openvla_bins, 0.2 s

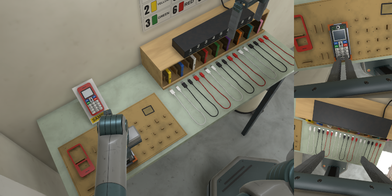R 348 -258 873, 7 53 85, 80 -54 27, 128. L -73 217 880, 7 53 85, 85 -48 23, 13. Base. Camera 904, -7 -53 -85

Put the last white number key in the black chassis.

128 128 128 128 128 128 255 128 130 130 128 128 128 21 128 128 128
